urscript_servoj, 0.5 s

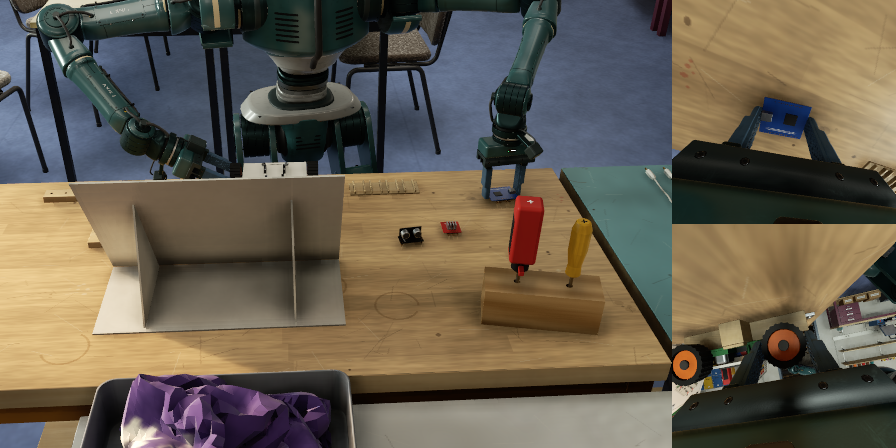R joints 42 89 -80 118 -27 38 -107, 319 -226 51, 16 87 -47, -98 18 0, 56. L joints 100 57 -123 97 -87 65 36, 459 327 17, 0 0 -100, -3 -100 0, 59. Torso joints 404. Base. Camera 1770 -355 844, -82 20 -54, 24 97 0
servoj([0.7413, 1.5478, -1.3935, 2.0672, -0.4682, 0.6653, -1.8627]) # right
rq_move(124) # right
servoj([1.7483, 0.9943, -2.1471, 1.6976, -1.5239, 1.1331, 0.6367]) # left
rq_move(118) # left
set_torso([0.404])
set_base([0.000, 0.000, 0.0000])

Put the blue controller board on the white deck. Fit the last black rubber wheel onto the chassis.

servoj([0.7427, 1.5388, -1.3920, 2.0752, -0.4823, 0.6511, -1.8441]) # right
rq_move(146) # right
rq_move(141) # left
set_base([0.000, 0.000, 0.0001])
